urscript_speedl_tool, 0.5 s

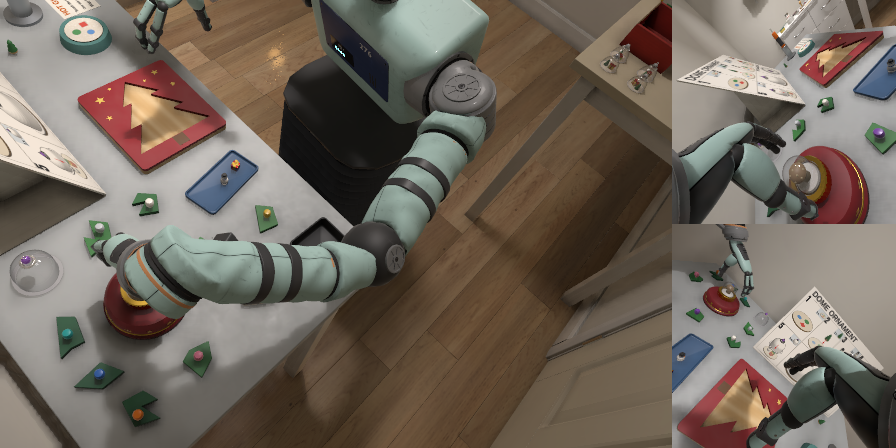R -139 527 613, 0 100 0, -76 0 -65, 81, tips 13 -10 103, 18 89 104, 3 90 105. L -144 630 258, 0 100 0, 82 0 -57, 74, tips 13 4 104, 18 -82 105, 3 -83 105. Base. Camera 725, 17 85 50, 98 -20 0

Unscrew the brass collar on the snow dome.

speedl(in_tool([0.000, 0.000, 0.000, 0.00, 0.00, 0.00]), a=5) # right
rq_move(0) # right
set_thumb([0.000, 0.000, 0.000]) # right
set_index([0.000, 0.000, 0.000]) # right
set_middle([0.000, 0.000, 0.000]) # right
speedl(in_tool([0.000, 0.000, 0.026, 0.00, 0.00, 0.00]), a=5) # left
rq_move(20) # left
set_thumb([0.000, 0.000, 0.000]) # left
set_index([0.000, 0.000, 0.000]) # left
set_middle([0.000, 0.000, 0.000]) # left
set_base([0.000, 0.000, 0.000])
